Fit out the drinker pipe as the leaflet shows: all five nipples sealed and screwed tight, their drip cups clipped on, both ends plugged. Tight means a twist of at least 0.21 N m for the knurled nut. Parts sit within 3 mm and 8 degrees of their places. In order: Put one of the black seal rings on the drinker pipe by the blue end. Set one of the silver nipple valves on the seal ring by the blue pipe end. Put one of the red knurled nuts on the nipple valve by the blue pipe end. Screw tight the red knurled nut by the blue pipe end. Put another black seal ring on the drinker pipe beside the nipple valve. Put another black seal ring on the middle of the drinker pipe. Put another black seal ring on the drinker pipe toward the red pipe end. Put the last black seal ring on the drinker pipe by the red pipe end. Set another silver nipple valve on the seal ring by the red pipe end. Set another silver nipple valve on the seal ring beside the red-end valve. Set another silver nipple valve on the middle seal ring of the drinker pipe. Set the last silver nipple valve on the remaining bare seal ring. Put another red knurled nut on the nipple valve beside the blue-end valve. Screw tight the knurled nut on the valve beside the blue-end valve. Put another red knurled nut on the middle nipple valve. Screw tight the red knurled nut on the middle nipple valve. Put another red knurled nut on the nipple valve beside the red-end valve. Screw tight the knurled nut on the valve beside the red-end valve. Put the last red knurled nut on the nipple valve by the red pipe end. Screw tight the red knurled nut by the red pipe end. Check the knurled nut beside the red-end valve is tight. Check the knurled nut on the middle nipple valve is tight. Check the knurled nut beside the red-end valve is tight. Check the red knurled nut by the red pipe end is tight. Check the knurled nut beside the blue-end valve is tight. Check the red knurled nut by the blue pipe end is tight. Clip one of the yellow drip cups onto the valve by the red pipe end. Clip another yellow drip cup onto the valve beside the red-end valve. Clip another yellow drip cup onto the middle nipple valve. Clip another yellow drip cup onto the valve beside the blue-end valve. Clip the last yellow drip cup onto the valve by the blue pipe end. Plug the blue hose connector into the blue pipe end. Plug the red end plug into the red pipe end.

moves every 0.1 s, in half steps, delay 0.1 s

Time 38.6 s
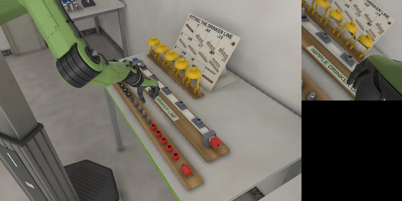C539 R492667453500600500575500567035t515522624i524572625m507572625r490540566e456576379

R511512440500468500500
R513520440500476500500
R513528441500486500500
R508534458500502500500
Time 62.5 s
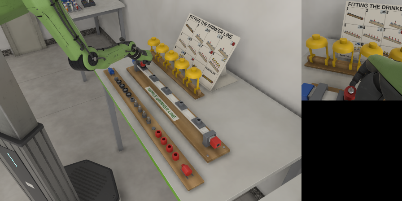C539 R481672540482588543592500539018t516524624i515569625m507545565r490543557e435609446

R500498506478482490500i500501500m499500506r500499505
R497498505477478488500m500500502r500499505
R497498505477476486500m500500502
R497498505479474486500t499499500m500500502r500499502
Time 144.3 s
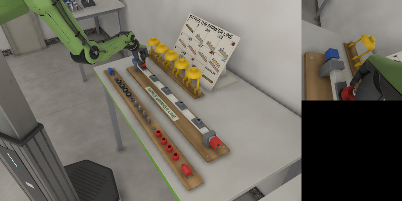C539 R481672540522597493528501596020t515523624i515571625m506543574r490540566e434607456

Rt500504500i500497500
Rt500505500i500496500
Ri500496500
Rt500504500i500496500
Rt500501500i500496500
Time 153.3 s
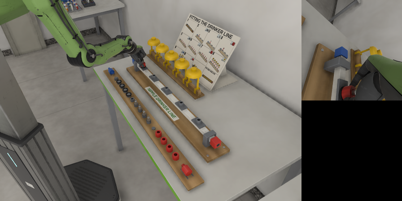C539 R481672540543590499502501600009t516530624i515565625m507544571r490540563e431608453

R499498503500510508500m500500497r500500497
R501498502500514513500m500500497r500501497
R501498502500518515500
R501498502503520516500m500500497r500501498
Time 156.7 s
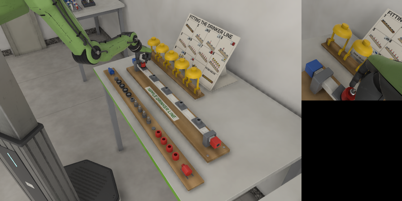C539 R481672540493599507570500572019t516523624i516570625m507544566r490542558e437607455

Rt500501501m499500506r500499505
Rr500499504
Rm500500502r500499504
Rm500500502
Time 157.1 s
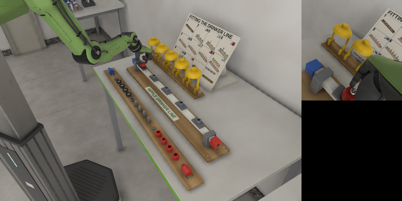C539 R481672540493599507570500572019t515523625i515570625m506543573r490541564e437607455

hold
Rm500501501
R498500501499498498500
R498500501496490495500
R498500501491482490500
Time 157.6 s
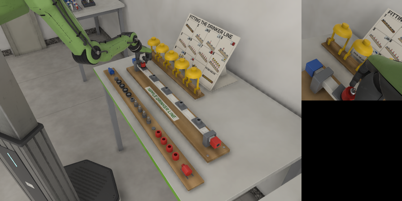C539 R481672540493600507569500572019t515523625i515570625m506543574r490540566e436607455

R499500503488476487500
R497500503489472485500
R496500501489472485500
R494500502491472484500
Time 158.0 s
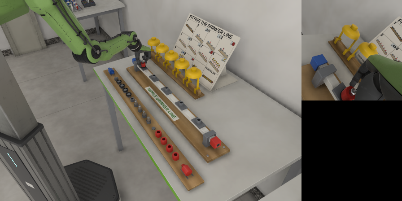C539 R481672540501600499557500582019t515523625i515570625m506544574r490540566e436606456

R494500502491472484500
R496500501491472484500
R496500501492472481500
R496502501494472481500
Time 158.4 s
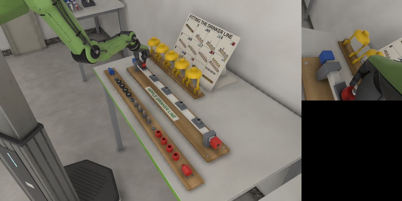C539 R481672540513599494540501592019t515523625i515570625m506544574r490540566e435607457

R496502499494472481500
R495502497494472481500
R496502499496474480500
R496502499498474480500
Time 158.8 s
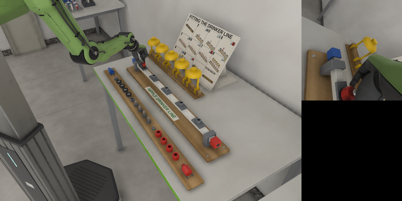C539 R481672540528596494521501598019t515523625i515570625m506544574r490540566e434607456

R496500499499474477500
R495502497499474477500
R495502497500478479500
R497502499499482484500
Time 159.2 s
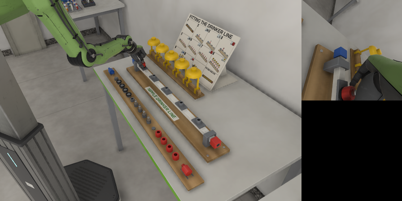C539 R481672540543590499502500600019t515523625i515570625m506544574r490540566e431608453

R497500499499490490500
hold
hold
R501500502
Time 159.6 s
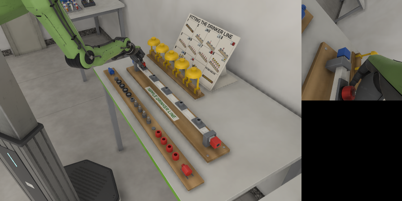C539 R481672540550587503494501600019t515523625i515570625m506544574r490540566e430609452

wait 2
Rt500505500i500496500
Rt500506500
Rt500506500i500496500
Rt500506500i500495500
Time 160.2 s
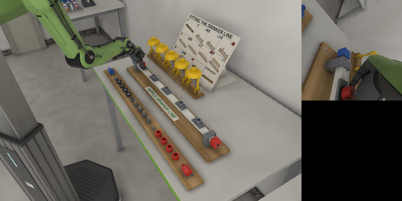C539 R481672540550587503494501600013t516527625i516567625m506544574r490540566e430609452

Rt500500499
Rt500508497i500493498
Rt502524491i503478492m500500497r500500497
Rt504538483i506466483
Rt505541481i507463481m500500497r500500497
R500498500500506506500m500500497r500500497
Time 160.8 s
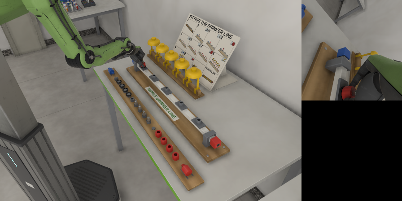C539 R481672540550587503494501600010t516530624i515564625m506544572r490540564e430609452

R501498502500514513500m500500497r500500497
R503498503501520518500i507463480m500500497r500500497
R503498501500522521500t505540480m500500497r500500497
R503498501500524521500
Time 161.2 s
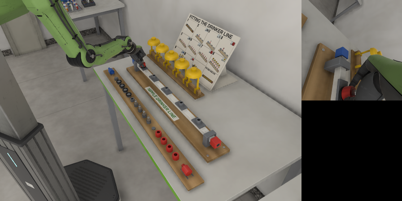C539 R481672540543590499502500600009t515530624i516564625m506544568r490541560e431608453

R503498501502524520500i507464481m500500497r500501498
R503496501504524520500
R504496501503526518500t507540480m500500497r500501498
R504496501503526518500
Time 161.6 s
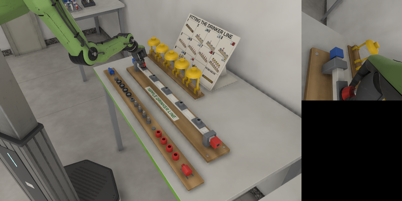C539 R481672540529595494519500598009t513530624i515564625m506544565r490541557e433607455

R504496501505526517500
R504498501507526517500m500501499r499501499
R504498499507526517500
R504498499507526517500
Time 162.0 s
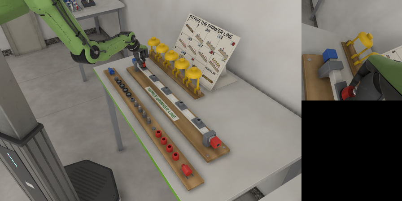C539 R481672540516599494537500593009t514530624i515564625m506544563r490542556e435607456

R504498501507526517500
R504498499509526516500
R504498499511526515500
R502500499511526515500
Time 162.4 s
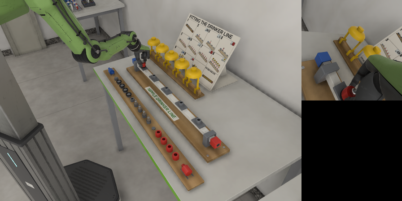C539 R481672540504600497553501585010t514530624i515564625m506545562r489543555e436606457

R502500499511526515500
R502498499513526515500
R502498499514526512500
R501500497514526512500t508540480
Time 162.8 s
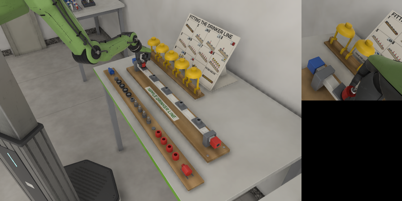C539 R481672540493600505568501573010t514530624i515564625m506545562r489543555e436607455

R503500497514526512500
R501500497516524512500
R501498497518524511500
R501498497519524513500
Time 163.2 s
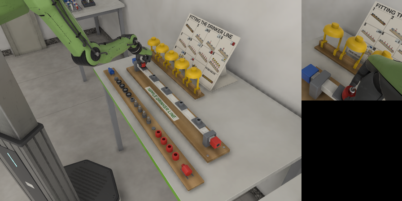C539 R481673540486597518580500560010t515530624i515564625m506545562r489543555e436607452

R501500497518522511500
R501500497518518509500
R501498497515514508500
hold
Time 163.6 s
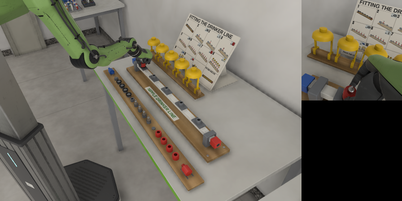C539 R481673539483593532588500547010t515530624i515564625m506545562r489543555e436608449

R500498500504504501500
hold
R500498500500500500500
hold
